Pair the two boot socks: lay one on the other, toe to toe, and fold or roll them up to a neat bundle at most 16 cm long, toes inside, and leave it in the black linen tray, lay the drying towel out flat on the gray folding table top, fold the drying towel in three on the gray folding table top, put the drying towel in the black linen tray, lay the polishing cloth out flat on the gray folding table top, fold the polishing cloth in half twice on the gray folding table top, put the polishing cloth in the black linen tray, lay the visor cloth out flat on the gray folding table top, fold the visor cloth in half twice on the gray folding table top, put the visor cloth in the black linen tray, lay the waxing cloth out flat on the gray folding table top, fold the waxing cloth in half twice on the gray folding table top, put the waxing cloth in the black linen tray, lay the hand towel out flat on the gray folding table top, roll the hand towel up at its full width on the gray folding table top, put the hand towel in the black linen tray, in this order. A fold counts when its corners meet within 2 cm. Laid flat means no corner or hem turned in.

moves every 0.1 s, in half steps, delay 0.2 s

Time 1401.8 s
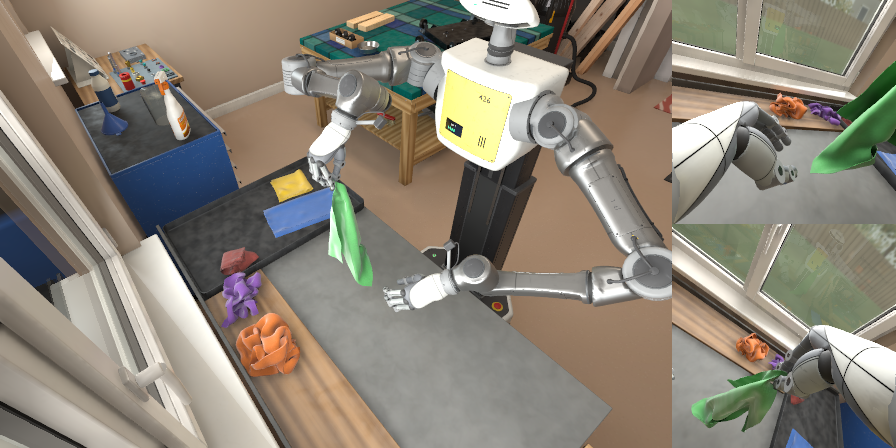C547 R486662438499600502420500440000t517544635i527555636m506552636r489551632e464631530 L525725400449565557575500567032t515473634i525425635m507425635r489425631e649672366

Rt503523491 L503478482
Rt503523491 L501490496
Rt503523491
Rt503523491 L500498503
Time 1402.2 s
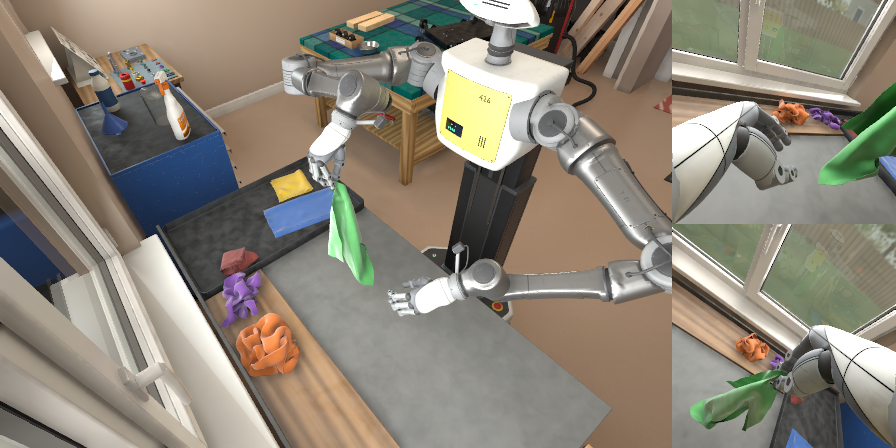C547 R486662438499600502420500440000t517544635i527555636m506552636r489551632e464631530 L527718394451565558576500565032t515473634i525425635m507425635r489425631e652662364

Rt503523491
Rt503523491
Rt503523491
Rt503523491
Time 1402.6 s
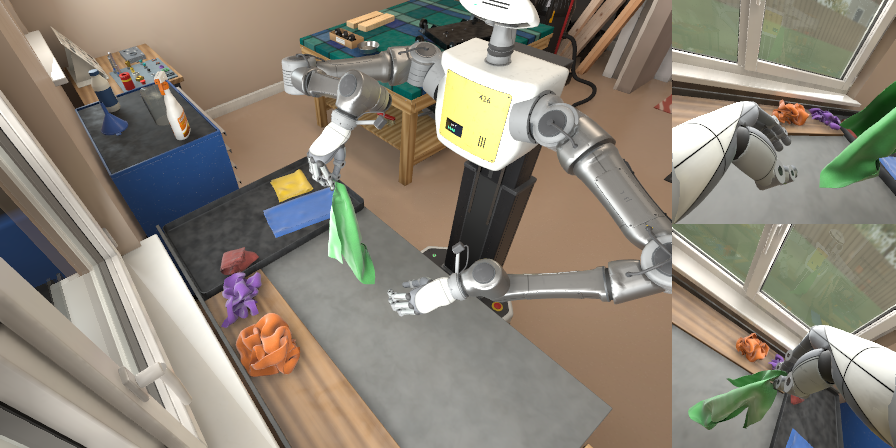C547 R486662438499600502420500440000t517544635i527555636m506552636r489551632e464631530 L527718394451565558576500565032t515473634i525425635m507425635r489425631e652662364

Rt503523491
Rt503523491
Rt503523491
Rt503523491
Rt503523491
Rt503523491 L498498503500502500500t500497500i500501500m500502500r500503500
Rt503523491 L484496508502504501500t501496500i500504500m500504500r500504500
Rt503523491 L470494515503508502500
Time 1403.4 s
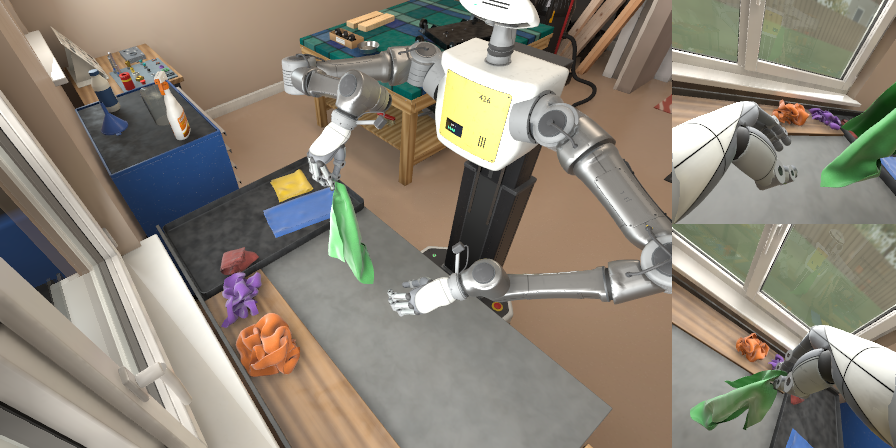C547 R486662438499600502420500440000t517544635i527555636m506552636r489551632e464631530 L527718394451565558576500565032t515473634i525425635m507425635r489425631e652662364

Rt503523491 L452490523507512505500i500499500m499500500
Rt503523491 L440486529507514505500t500493499i500502500m500501500
Rt503523491 L438484530507516505500t500500501i500501500
Rt503523491 L438484530508516506500t500496499i500503500
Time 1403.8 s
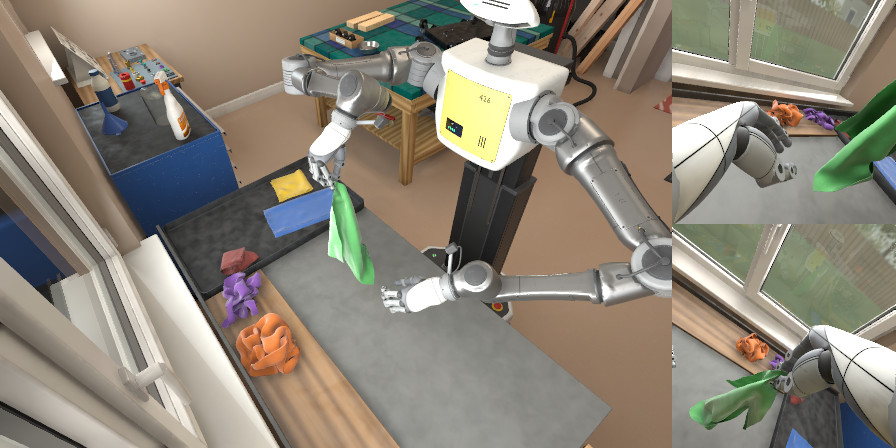C547 R486662438499600502420500440000t517544635i527555636m506552636r489551632e464631530 L521717396453562563580500560025t515469634i525428635m506429635r489429631e646664363

Rt503523491 L441484532508516506500t499503500i500501500
R502498504t503523491 L443486533507516505500
Rt503523491 L441484532507514505500
Rt503523491 L442486530507514505500
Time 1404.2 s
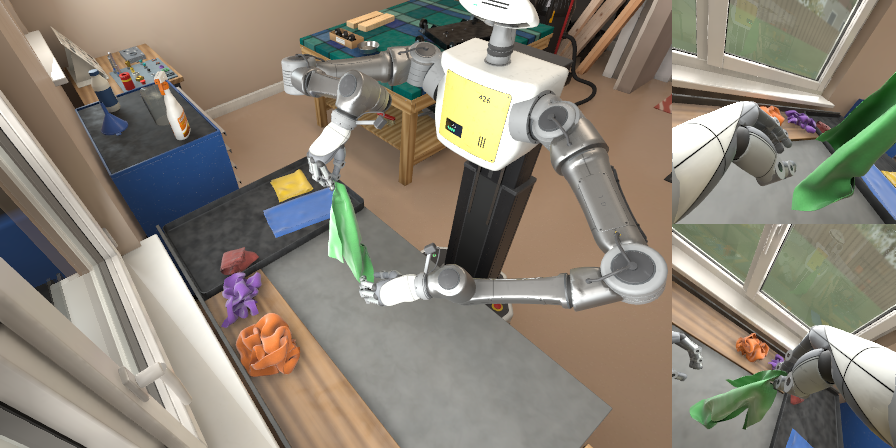C547 R486662438499600502420500440000t517544635i527555636m506552636r489551632e464631530 L508715402459557572587500550020t516466634i525430635m507429635r489429631e632665362

Rt503523491 L454488524505512503500
Rt503523491 L469492517503508502500
Rt503523491 L486494510502502501500
Rt503523491
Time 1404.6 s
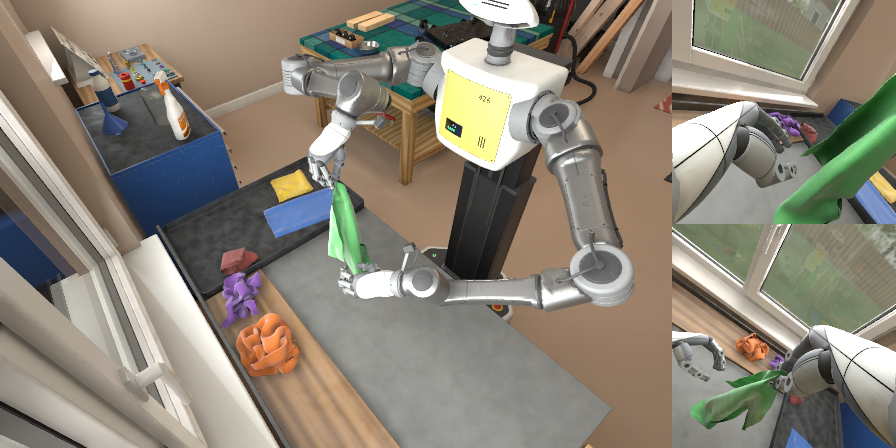C547 R486662438499600502420500440000t517544635i527555636m506552636r489551632e464631530 L496712408465552578591500540023t515469634i525430635m507430635r489429631e618665362

Rt503523491
Rt503523491 L502498501
Rt503523491
Rt503523491
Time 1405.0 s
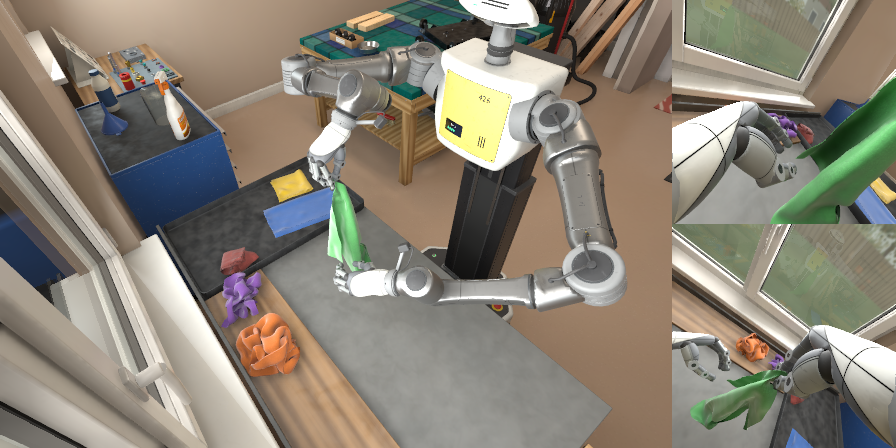C547 R486662438499600502420500440000t517544635i527555636m506552636r489551632e464631530 L494712409466551579592500539023t515469634i525430635m507430635r489429631e616665363

Rt503523491
Rt503523491
Rt503523491
Rt503523491 L498498506
Rt503523491 L496500512
Rt503523491 L492502519
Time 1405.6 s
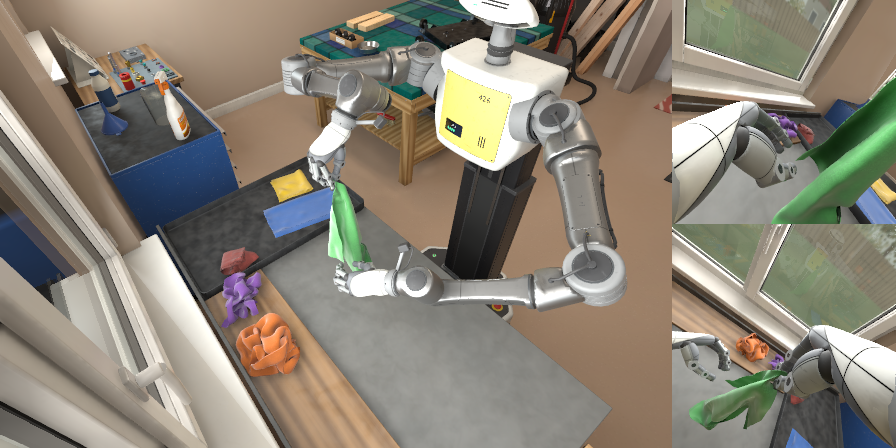C547 R486662438499600502420500440000t517544635i527555636m506552636r489551632e464631530 L494712409466551579592500540023t515469634i525430635m507430635r489429631e616666363

Rt503523491 L489504526
Rt503523491 L487502530
Rt503523491 L485502531
Rt503523491 L487502525
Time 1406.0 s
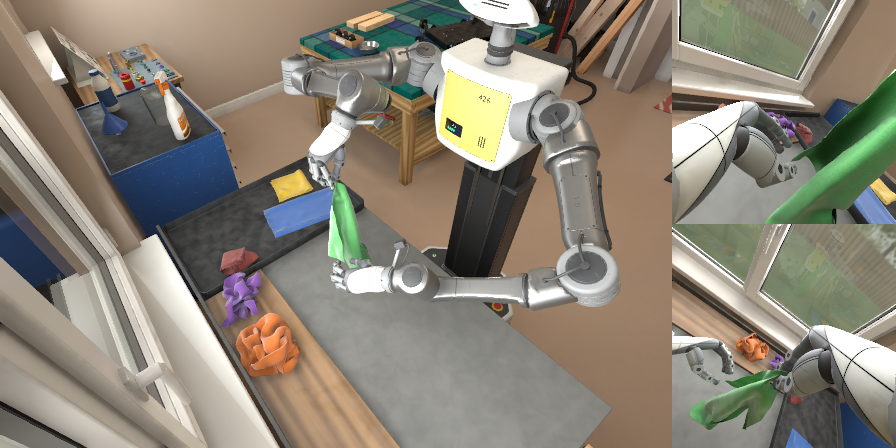C547 R486662438499600502420500440000t517544635i527555636m506552636r489551632e464631530 L492713413466551579592500539023t515469634i525430635m507430635r489429631e614667363

Rt503523491 L491502520
Rt503523491 L495500511
Rt503523491
Rt503523491
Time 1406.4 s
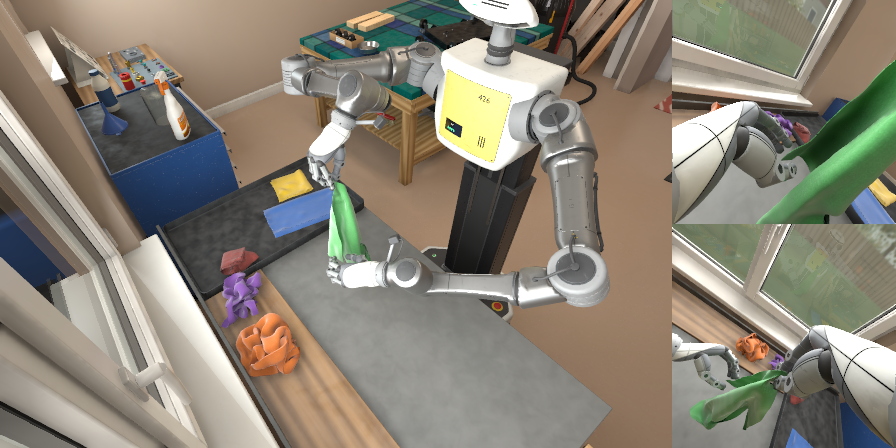C547 R486662438499600502420500440000t517544635i527555636m506552636r489551632e464631530 L489713417466551579592500539023t515469634i525430635m507430635r489429631e611669365

Rt503523491
Rt503523491 Lr500501500
Rt503523491 Lt500497500i500503500m500504500r500504500
Rt503523491 Lt501496500i500504500m500505500r500505500
Rt503523491 Li500504500m500505500r500505500
Rt503523491 Lt501497500i500504500m500505500r500505500
Rt503523491 Lt500497500i500504500m500505500r500505500
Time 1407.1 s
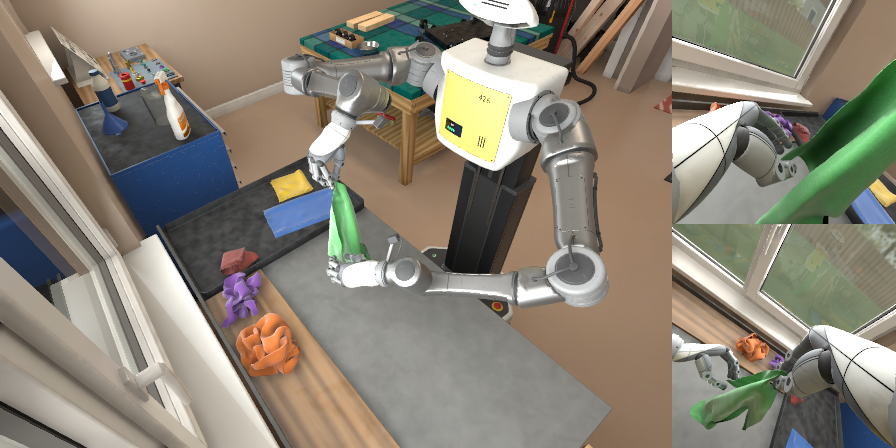C547 R486662438499600502420500440000t517544635i527555636m506552636r489551632e464631530 L489713417466551579592500540018t516467634i525432635m507433635r489432631e610669365

Rt503523491 Lt500497500i500504500m500505500r500505500
Rt503523491 Lt500497500i500505500m500505500r500505500
Rt503523491 Lt500497500i500505500m500505500r500505500
Rt503523491 Lt500497500i500505500m500505500r500505500
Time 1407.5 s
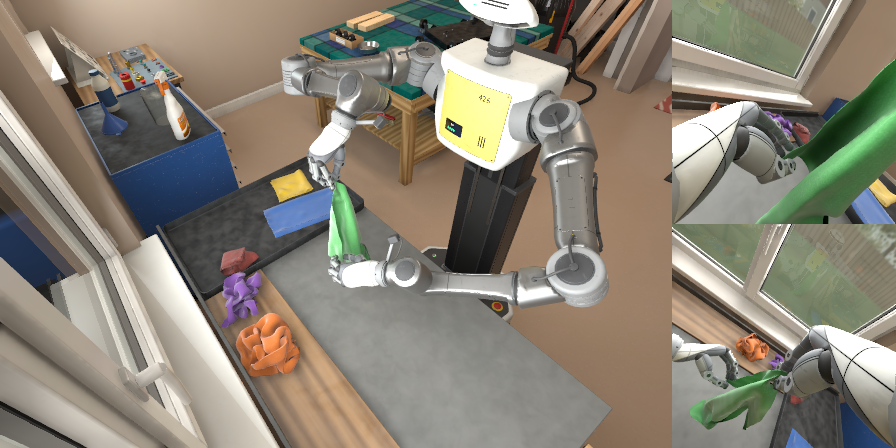C547 R486662438499600502420500440000t517544635i527555636m506552636r489551632e464631530 L489713417466551579592500540009t516463634i525437635m507439635r489438631e610669365

Rt503523491 Lt501497500i500505500
Rt503523491 Lt501497500i500505500m500503500r500503500
Rt503523491 Lt501497501i500505500m500505500r500505500
Rt503523491 Lt501496500i500505499
